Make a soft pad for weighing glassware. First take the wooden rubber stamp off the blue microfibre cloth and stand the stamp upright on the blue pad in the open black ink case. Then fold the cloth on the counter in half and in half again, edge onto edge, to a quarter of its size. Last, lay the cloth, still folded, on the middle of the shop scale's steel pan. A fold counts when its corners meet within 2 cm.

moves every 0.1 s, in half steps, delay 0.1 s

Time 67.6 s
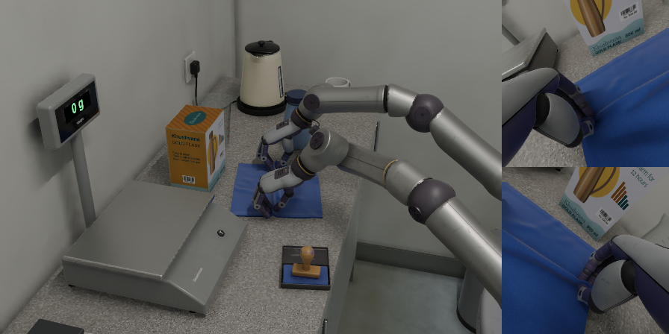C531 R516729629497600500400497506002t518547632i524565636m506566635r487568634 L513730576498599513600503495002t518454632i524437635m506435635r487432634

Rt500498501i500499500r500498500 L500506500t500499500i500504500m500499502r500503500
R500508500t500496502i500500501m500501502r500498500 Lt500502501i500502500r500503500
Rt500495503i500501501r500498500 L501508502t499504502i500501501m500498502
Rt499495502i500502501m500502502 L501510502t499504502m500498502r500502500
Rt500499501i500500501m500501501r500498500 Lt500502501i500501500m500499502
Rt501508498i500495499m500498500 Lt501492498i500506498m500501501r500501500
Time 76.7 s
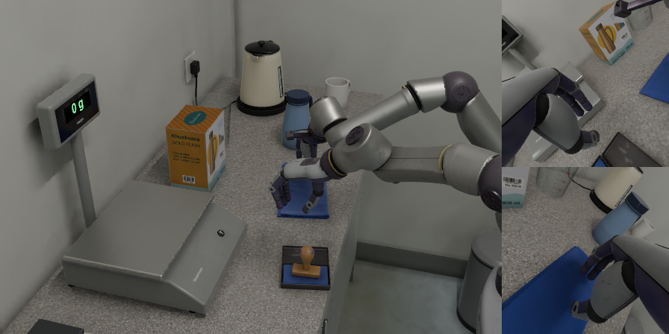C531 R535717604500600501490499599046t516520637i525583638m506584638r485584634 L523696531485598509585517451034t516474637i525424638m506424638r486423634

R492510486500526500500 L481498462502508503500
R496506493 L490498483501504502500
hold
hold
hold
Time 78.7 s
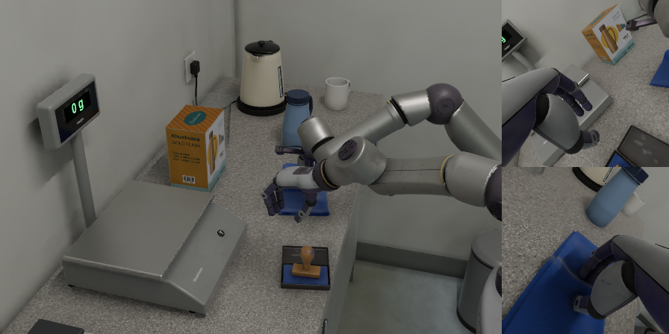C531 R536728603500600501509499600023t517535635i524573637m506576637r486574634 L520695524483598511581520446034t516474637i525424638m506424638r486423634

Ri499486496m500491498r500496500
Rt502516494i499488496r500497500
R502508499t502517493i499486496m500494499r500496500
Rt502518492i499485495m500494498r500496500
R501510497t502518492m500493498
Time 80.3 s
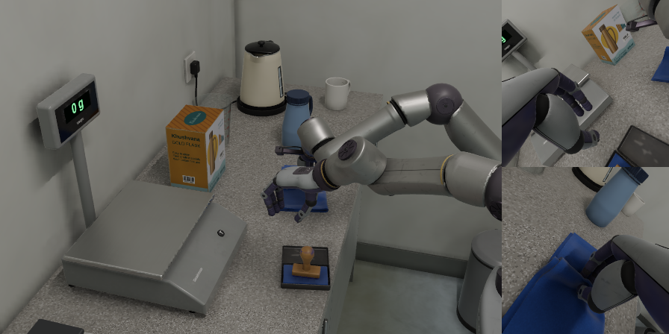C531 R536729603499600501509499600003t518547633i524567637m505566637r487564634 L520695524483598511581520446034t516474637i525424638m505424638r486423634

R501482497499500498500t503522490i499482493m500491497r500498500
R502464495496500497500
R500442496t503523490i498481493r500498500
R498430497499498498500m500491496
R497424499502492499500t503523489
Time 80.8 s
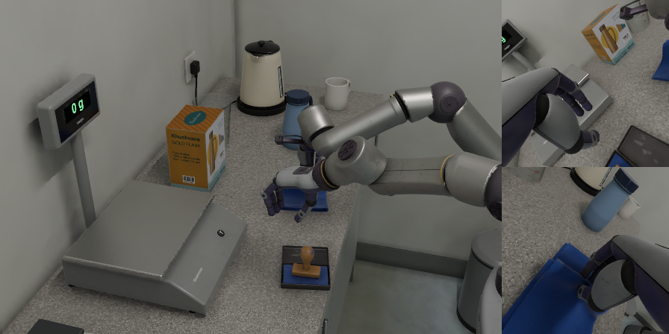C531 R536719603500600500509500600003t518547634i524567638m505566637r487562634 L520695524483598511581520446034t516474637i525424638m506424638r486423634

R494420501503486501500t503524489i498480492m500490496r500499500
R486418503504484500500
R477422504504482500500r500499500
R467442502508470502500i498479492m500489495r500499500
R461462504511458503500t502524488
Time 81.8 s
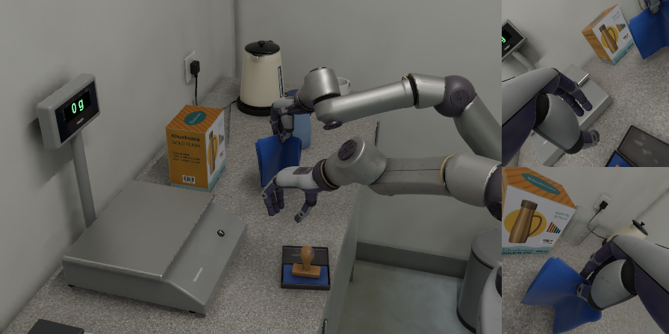C531 R518693605492599513450485586002t520548634i524567638m505565637r487559634 L520695524483598511581520446034t516474637i525424638m506424638r486423634

R444494506511450508500
R451496507509456509500
R463498507507466508500
R478498505505478504500
hold
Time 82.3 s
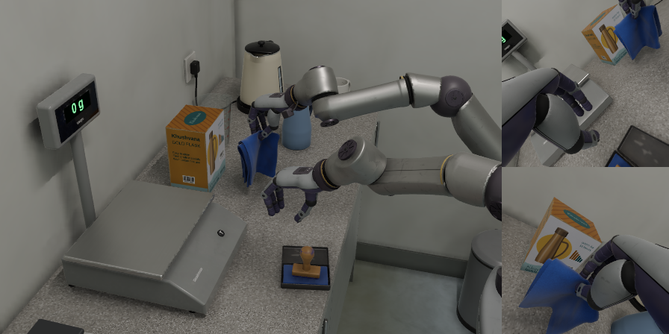C531 R505691607481597516423475559001t521548634i524567638m506564637r487559634 L520695524483598511581520446034t516474637i525424638m506424638r486423634

hold
hold
hold
hold
hold
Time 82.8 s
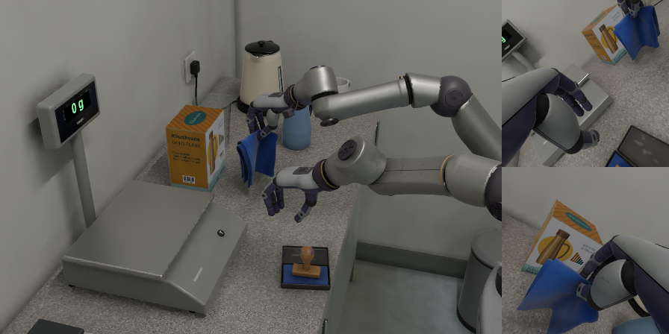C531 R504691607480597516422474557001t521548634i524567638m506564637r487559634 L520695524483598511581520446034t516474637i525424638m506424638r486423634

hold
hold
hold
hold
hold
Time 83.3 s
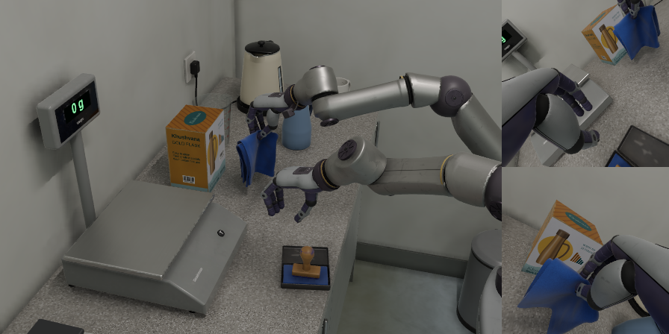C531 R504691607480597516422474557001t521548634i524567638m505564637r487559634 L520695524483598511581520446034t516474637i525424638m505424638r486423634

hold
hold
hold
hold
hold
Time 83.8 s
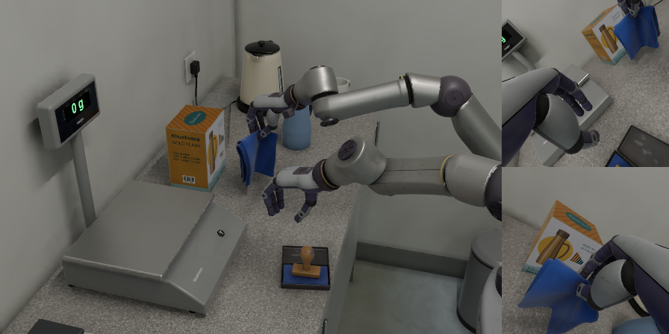C531 R504691607480597516422474558001t521548634i524567638m506564637r487559634 L520695524483598511581520446034t516474637i525424638m505424638r486423634

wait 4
R509516483503500505500
R522532465505500509500
R529538454506500510500
R531540448505500513500
R530536447505500513500
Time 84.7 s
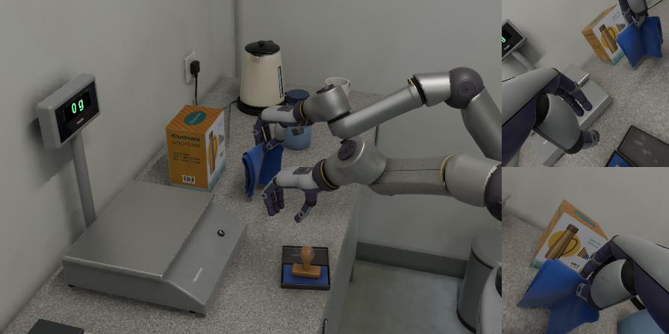C531 R509698599474594520425467557001t521548634i524567639m505564637r487559634 L520695524483598511581520446034t516474637i525424638m506424638r486423634

R527532446507498512500
R527530446509498511500
R529532449509500511500
R535534453511500515500
R540538457511500516500
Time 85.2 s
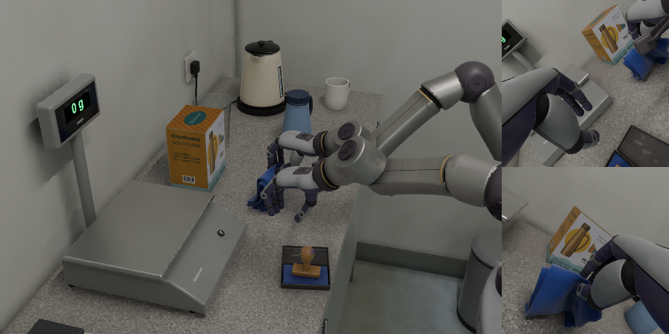C531 R517707585463589528429453553001t521548634i524568639m506564637r487559634 L520695524483598511582520446034t516474637i525424638m506424638r486423634

R544540460511500516500
R544540464511500515500
R543538467510500513500
R538538470508500510500
R536536473505500504500
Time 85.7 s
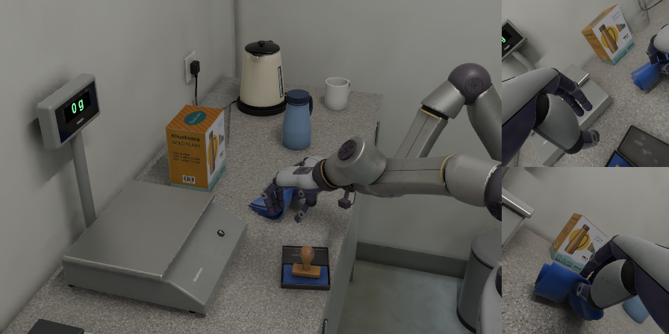C531 R528716575450579536437438547001t521549634i524568639m505564638r487559634 L520695524483598511581520446034t516474637i525424638m506424638r486423634

R534534474502500503500
R529530477
R525528479503500501500
R516518487
hold
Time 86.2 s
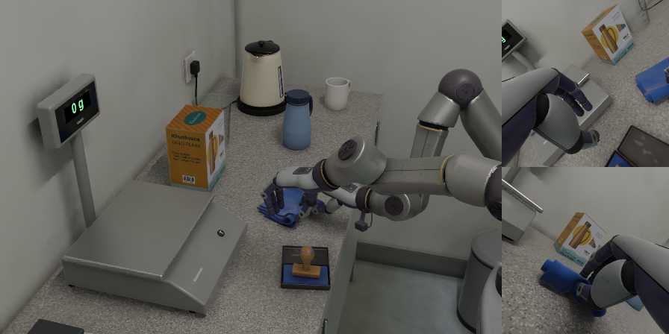C531 R536725569448576538439435546001t521549634i524568639m506564638r487559634 L520695524483598511581520446034t516474637i525424638m505424638r486423634

hold
hold
R500500500501500502500
R502506499506502506500
R503512498511504512500
R504514495513504516500
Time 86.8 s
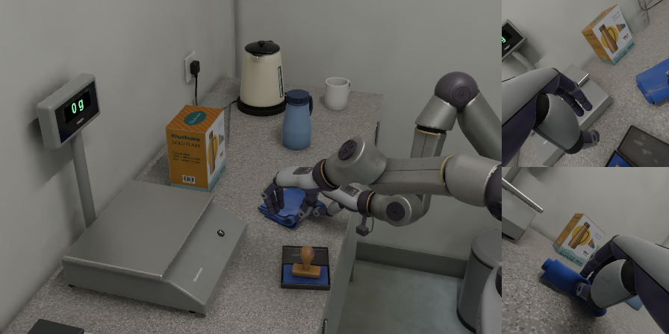C531 R537725568446574541441432544001t521549633i524568639m506564638r487559634 L520695524483598511581520446034t516474637i525424638m506424638r486423634

R506512494511504515500
R506510494509504511500
R508506493507502508500
R508502493
R509502495
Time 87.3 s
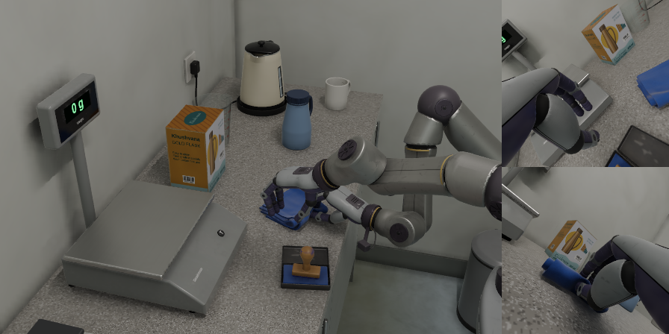C531 R538727567440564548450423540001t521549633i524568639m505565638r487559634 L520695524483598511581520446034t516474637i525424638m505424638r486423634

R507502496
hold
hold
hold
R490474506506502499500
R479448512512502498500
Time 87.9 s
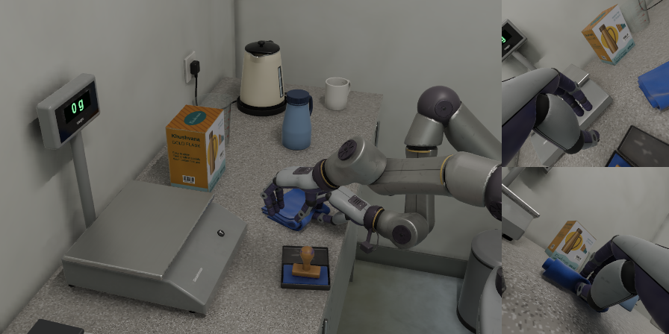C531 R539728566440564548450423540001t521549633i524568639m505565638r487559634 L520695524483598511581520446034t516474637i525424638m505424638r486423634

R470434517517500497500
R465430519518500499500
R463428523520502498500
R457430526519502496500
R452436529519500496500
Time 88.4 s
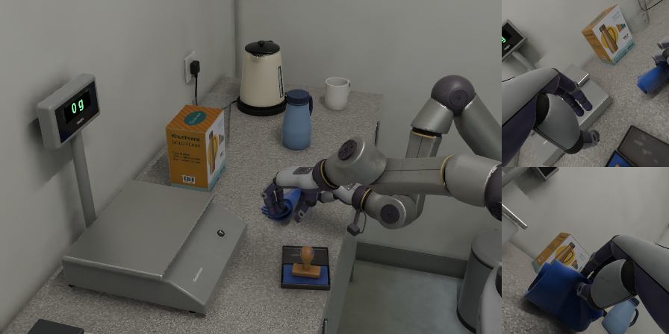C531 R531710572442557558449419529001t521549633i524568639m506565638r487559634 L520695524483598511581520446034t516474637i525424638m505424638r486423634

R450444533519498496500
R444454536519498496500
R443466537516500496500
R441476538512498498500
R440480536510498497500
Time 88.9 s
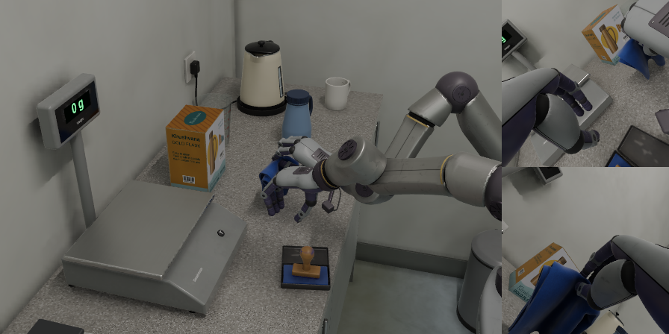C531 R517696581445550567445418516001t521549633i524568639m505565638r487559634 L520695524483598511581520446034t516474637i525424638m506424638r486423634

R445488533508498498500
R453494526506498499500
R474498515
R491502505
hold
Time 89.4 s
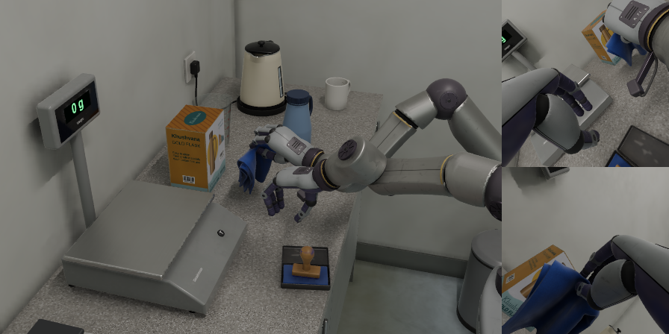C531 R504692589446547570443418510000t521550633i524568639m505565638r487559634 L520695524483598511582520446034t516474637i525424638m506424638r486423634

hold
hold
hold
R500500500502500499500
hold
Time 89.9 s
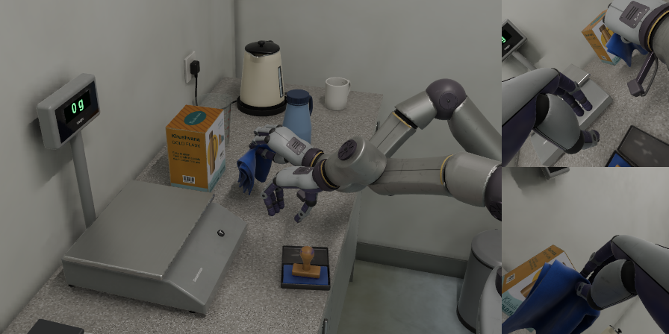C531 R504693589446547570443418510000t521550633i524568639m506565638r487559634 L520695524483598511581520446034t516474637i525424638m506424638r486423634

hold
hold
hold
hold
hold
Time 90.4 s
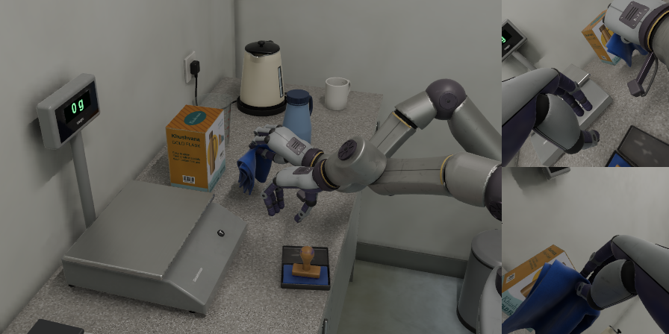C531 R504693589446546570443418510000t521550633i524568639m505565638r487559634 L520695524483598511581520446034t516474637i525424638m505424638r486423634

hold
hold
hold
hold
hold
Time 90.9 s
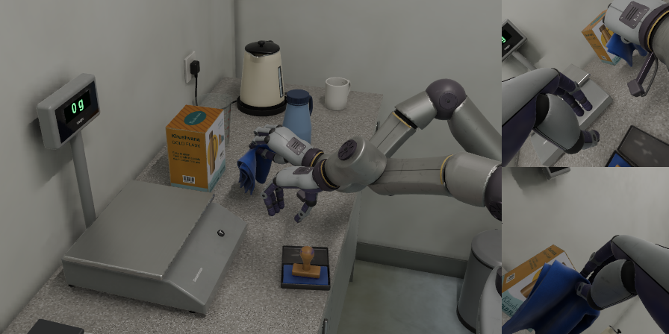C531 R504693589446546570443418510000t521550633i524568639m506565638r487559634 L520695524483598511581520446034t516474637i525424638m505424638r486423634

hold
hold
hold
R510518492506498494500
R523536483510498490500
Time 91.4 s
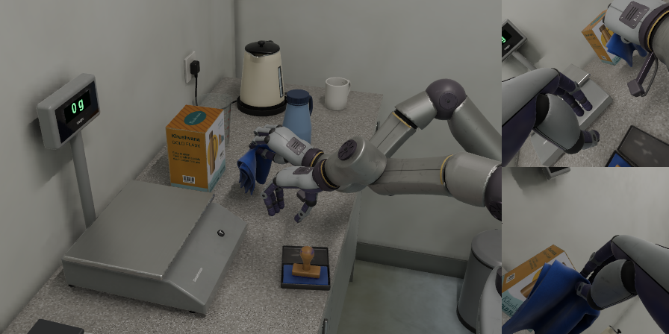C531 R504693589446546570443418510000t521550633i524568639m505565638r487559634 L520695524483598511581520446034t516474637i525424638m506424638r486423634

R534540474508498493500
R540538469
R542536465
R547536465
R547538469492502502500
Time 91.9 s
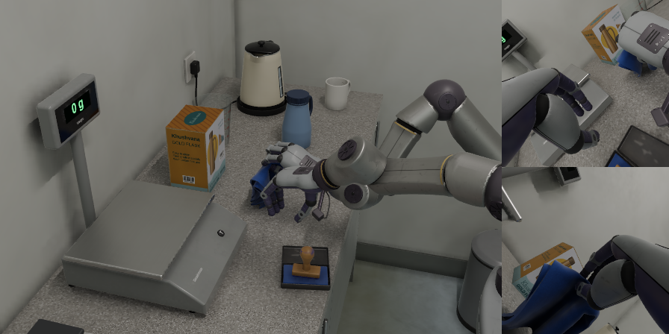C531 R513702582447545571439421505000t521550633i524568639m505565638r487559634 L520695524483598511581520446034t516474637i525424638m506424638r486423634

R547544474482502505500
R546544476479502507500
R546542476479502507500
R543540478479500507500
R538538481476500506500
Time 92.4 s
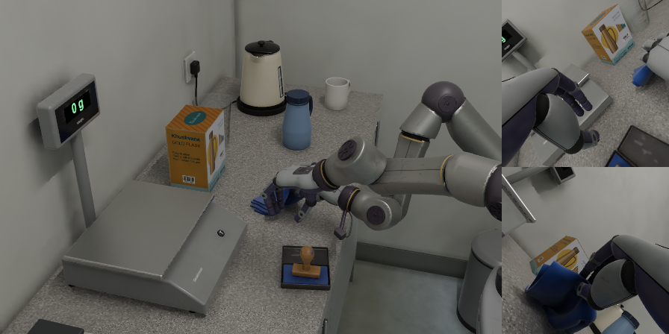C531 R526714574445552565444419517000t521549633i524568639m506565638r487559634 L520695524483598511581520446034t516474637i525424638m505424638r486423634

R532534484476500506500
R531532485476500506500
R530530488475500505500
R526526490479500503500
R516516496488500502500
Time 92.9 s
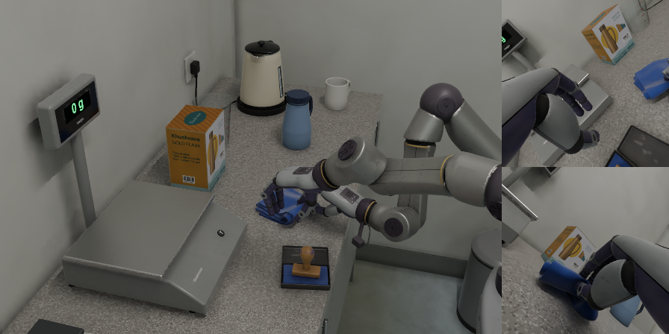C531 R535723569440562552449421535001t521549633i524568639m506565638r487559634 L520695524483598511581520446034t516474637i525424638m506424638r486423634

hold
R500502500
hold
hold
R502496499
R503494498t499517493i498480493m500492497r500501500
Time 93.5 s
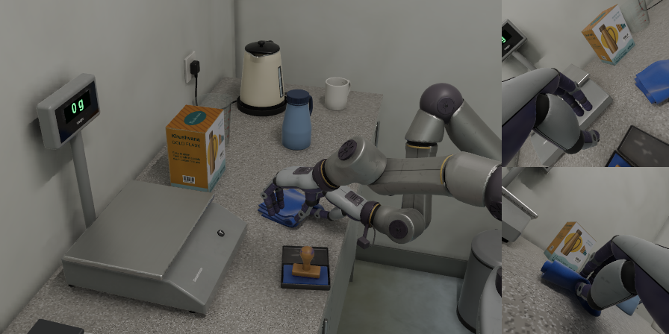C531 R537726568440564548450423539001t520549633i524568639m506565638r487559634 L520695524483598511581520446034t516474637i525424638m505424638r486423634

R503494498497502499500t497499500i499493497m500500499r499508500
R502494499496502497500t496490503i500497499m500501500
R497488502490506490500t496481503i500504499m500508500r499512500
R494486506480512481500t496487502i500500499m500503500r500503500
R492484507472516474500t498485501i501506500m500507500r499506500
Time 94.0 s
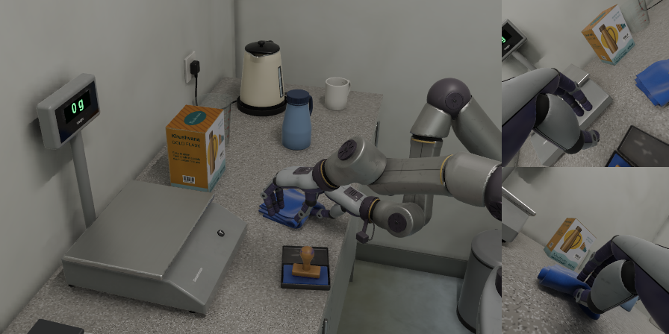C531 R538724568445570546447428545017t517536636i524569638m506569638r487570634 L520695524483598511581520446034t516474637i525424638m506424638r486423634

R491482509467518470500t499497500i500502500m500501500r500501500
R491480509466518468500t500495500i501507500m500506500r499507500
R491482509466518468500t501500500i500502500m500502500r500503500
R490482510466518468500t501494500i501507500m500507500r499508500
R490482510467518470500t500499500i500502500m500502500r500502500
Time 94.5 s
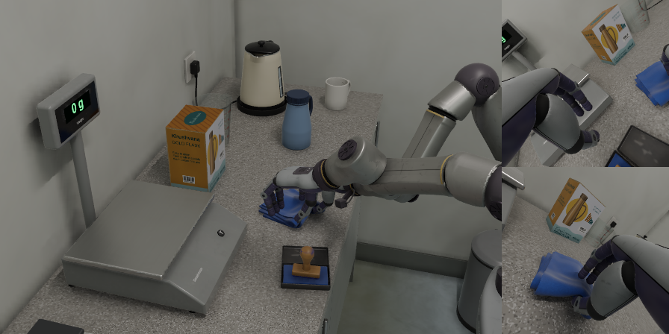C531 R536720570475593528442463572031t516527637i525575638m505575638r486576634 L520695524483598511581520446034t516474637i525424638m505424638r486423634

R492488507474514478500t500494500i501507500m500507500r499506500
R497494504482508485500t500495500i501505500m500506500r500505500
R499498503491504491500m500505500
hold
hold
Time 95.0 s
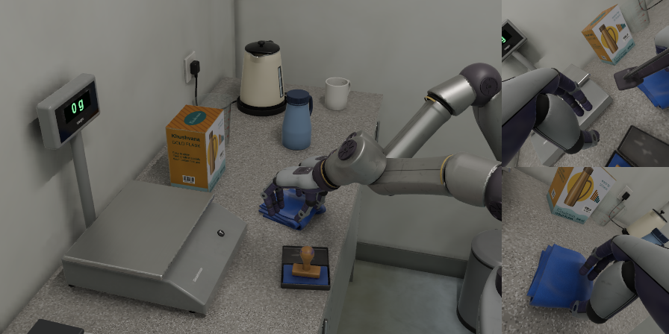C531 R536718571492599511444486582046t516521637i525582638m506583638r485583634 L520695524483598511581520446034t516474637i525424638m505424638r486423634

hold
R500508500
R500520496503496501500
R501530493505494502500m500499500r500499500
R502534492504494503500
R502534492504494503500t500501500i500499500
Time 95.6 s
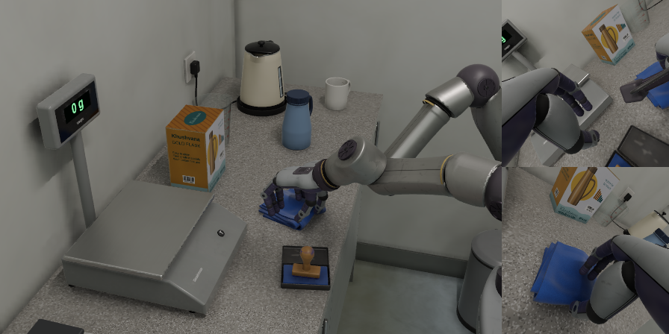C531 R536722570491599513443484580046t516520637i525583638m505583638r485584634 L520695524483598511581520446034t516474637i525424638m506424638r486423634

R502530492504494503500t500501500
R501526493501494502500
hold
hold
R502504499499500498500m500499500
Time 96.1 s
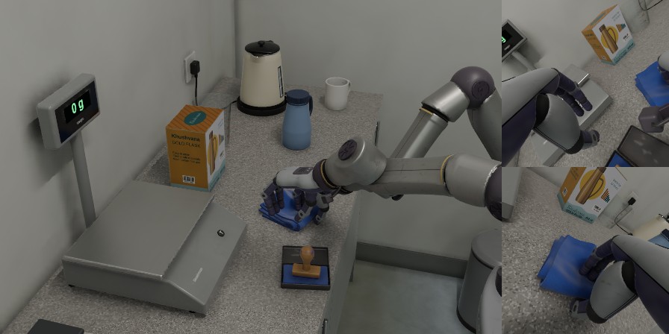C531 R536728569488598515439481577045t516521637i525582638m506583638r485583634 L520695524483598511581520446034t516474637i525424638m505424638r486423634

Rt500505500i500495500m500495500r500495500
hold
R500506500i500495500m500495500r500495500
Rt500505499i500496499m500498499r500495500
Rt501517496i499489498m500495499
Rt503528491i499483495m500491497r500496500
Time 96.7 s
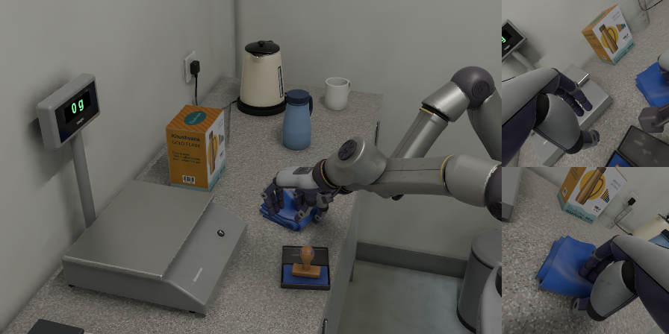C531 R536728569488598515439481577037t517526637i525579638m505579638r486577634 L520695524483598511581520446034t516474637i525424638m505424638r486423634

Rt503528490i499482495m500490498
Rt502520492i499485496m500491498r500496500
Rm500493499
Rt502515494i499486496m500493498r500496500
Rt502517493i499485495m500492498r500497500
Ri499485495m500492498r500496500
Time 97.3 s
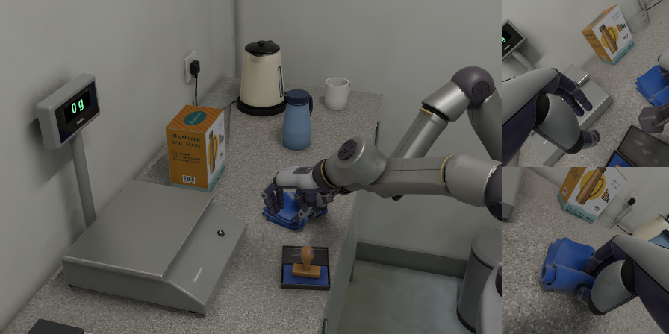C531 R536728569489598515439481577007t518546632i524568636m506570636r487569634 L520695524483598511581520446034t516474637i525424638m505424638r486423634

Rt502518493i499484495
Rt502518492m500492498
Rt502519492i499483494m500491498r500498500
Rr500498500
Rt502520491i499482494r500498500
Rm500491497r500498500
Rr500498499
Rt502521491i498481494m500490497r500498499
Ri498481493r500498499
R497488504501500502500t502522490r500498500
R493468508504498503500t502523489i498480492m500489496r500497500
R487446514507498505500
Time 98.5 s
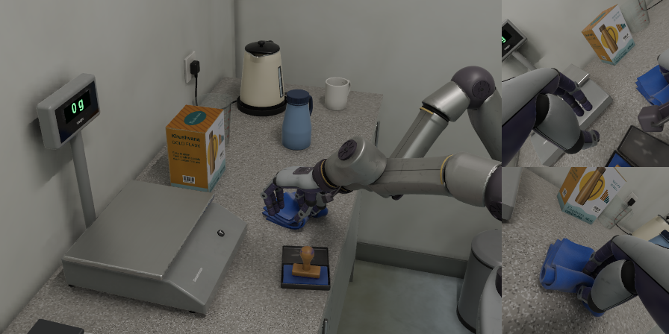C531 R536726569488598516439480577005t518546634i524567638m506567637r487564634 L520695524483598511581520446034t516474637i525424638m505424638r486423634

R484430520509496509500
R478424526511494512500
R473428533514494513500
R470434540515494515500
R465438549518494515500
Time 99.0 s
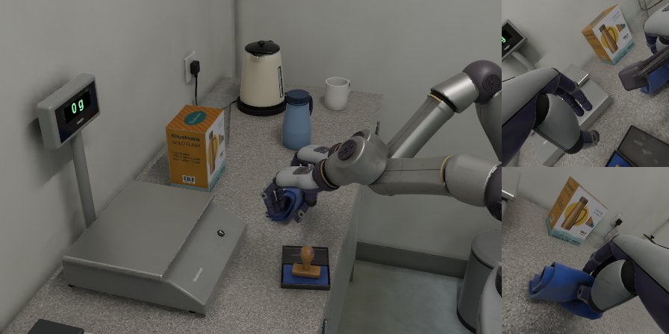C531 R530709575479595524438468572004t518546633i524567638m506567637r487562634 L520695524483598511581520446034t516474637i525424638m505424638r486423634

R462446555518492515500
R461454561516492516500
R462466563513494516500
R461478561511494512500
R461486561510494510500t502522490
